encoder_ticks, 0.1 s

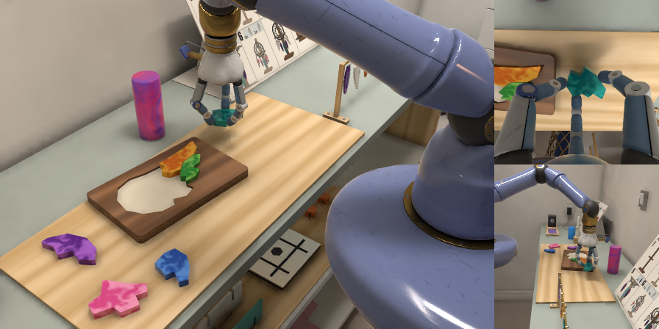R joints -30 62 -62 94 60 63 69, 557 -84 74, 1 0 -100, -49 -87 0, 44, tips 0 -25 146, 40 22 147, -16 9 147. Torso joints 530. Base. Camera -29 638 640, 47 -65 -60, -81 -59 0
1708,2748,1346,3123,2736,2761,2836,44,0,-25,146,40,22,147,-16,9,147,530,0,0,2048

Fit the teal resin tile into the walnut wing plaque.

1638,2702,1377,3178,2707,2721,2650,29,0,-21,145,33,19,147,-9,6,144,531,0,0,2048
